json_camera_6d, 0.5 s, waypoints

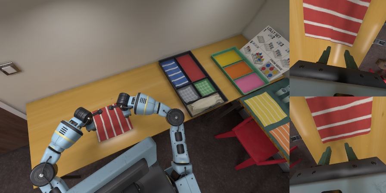R -133 119 1051, -4 46 89, -41 -82 41, 44. L -344 198 1001, -3 46 88, 40 82 -41, 44. Base. Camera 1943, 4 -46 -89
{"right": {"position": [-0.133, 0.119, 1.051], "rotation": [-0.912, 0.344, -0.222, -0.408, -0.816, 0.409], "gripper": 0.044}, "left": {"position": [-0.344, 0.198, 1.001], "rotation": [0.914, -0.344, 0.214, 0.404, 0.816, -0.413], "gripper": 0.044}, "base": [0.000, 0.000, 0.000]}

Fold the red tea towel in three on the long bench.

{"right": {"position": [-0.133, 0.119, 1.053], "rotation": [-0.912, 0.344, -0.222, -0.407, -0.816, 0.409], "gripper": 0.044}, "left": {"position": [-0.345, 0.197, 1.002], "rotation": [0.914, -0.344, 0.214, 0.404, 0.815, -0.416], "gripper": 0.044}, "base": [-0.053, -0.001, 0.000]}
